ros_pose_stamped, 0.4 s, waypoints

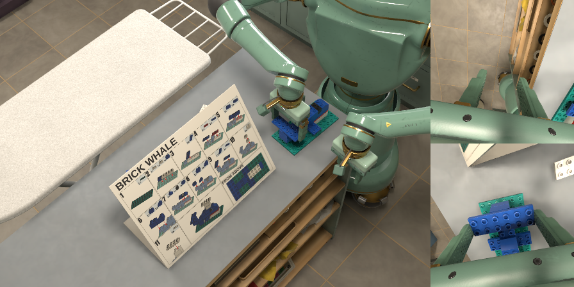R 506 -47 927, 0 0 -100, -28 -96 0, 95. L 553 166 915, -1 1 -100, -29 -96 0, 48. Base. Camera 1298 337 2179, -42 -36 -83, -54 84 -8
right_pose: {position: {x: 0.5057, y: -0.0471, z: 0.9275}, orientation: {x: 0.990, y: -0.143, z: 0.000, w: 0.001}}
right_gripper: {position: 0.0949}
left_pose: {position: {x: 0.5530, y: 0.1655, z: 0.9152}, orientation: {x: -0.989, y: 0.146, z: 0.004, w: 0.002}}
left_gripper: {position: 0.0485}
base: {forward: 0.0000, left: 0.0000, turn_left: 0.000}

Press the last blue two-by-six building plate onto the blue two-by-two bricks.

right_pose: {position: {x: 0.5050, y: -0.0466, z: 0.9179}, orientation: {x: 0.990, y: -0.142, z: -0.001, w: 0.002}}
right_gripper: {position: 0.0848}
left_pose: {position: {x: 0.5533, y: 0.1654, z: 0.9148}, orientation: {x: -0.989, y: 0.146, z: 0.004, w: 0.003}}
base: {forward: 0.0000, left: -0.0001, turn_left: 0.000}
